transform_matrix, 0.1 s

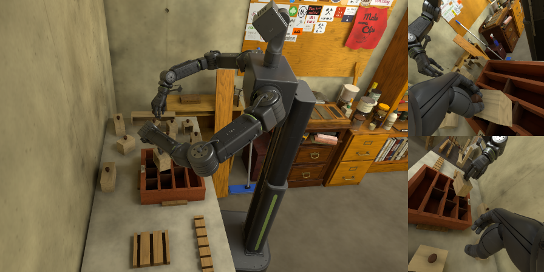R 526 -163 230, 0 0 -100, 36 93 0, 30, tips 13 18 105, 20 61 105, 5 61 105, -8 34 55, -18 33 50. L 482 106 209, 1 0 -100, 29 96 1, 8, tips 13 -30 104, 20 -51 105, 5 -51 105, -9 -36 47, -18 -35 43. Base. Camera 338 1079 1068, -3 -79 -61, -100 -2 9
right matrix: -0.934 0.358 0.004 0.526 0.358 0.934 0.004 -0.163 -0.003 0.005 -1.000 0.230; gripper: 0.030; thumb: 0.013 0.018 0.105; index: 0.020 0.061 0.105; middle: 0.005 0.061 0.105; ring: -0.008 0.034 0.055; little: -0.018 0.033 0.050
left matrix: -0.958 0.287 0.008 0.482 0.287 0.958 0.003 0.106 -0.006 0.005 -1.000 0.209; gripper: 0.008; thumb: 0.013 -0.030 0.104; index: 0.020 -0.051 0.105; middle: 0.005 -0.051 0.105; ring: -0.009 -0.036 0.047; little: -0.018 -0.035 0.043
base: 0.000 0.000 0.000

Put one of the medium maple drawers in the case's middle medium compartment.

right thumb: 0.013 0.017 0.104; middle: 0.006 0.061 0.105
left matrix: -0.846 0.533 0.007 0.472 0.533 0.846 0.001 0.093 -0.005 0.005 -1.000 0.203; gripper: 0.000; thumb: 0.014 -0.045 0.098; index: 0.018 -0.042 0.102; middle: 0.005 -0.043 0.102
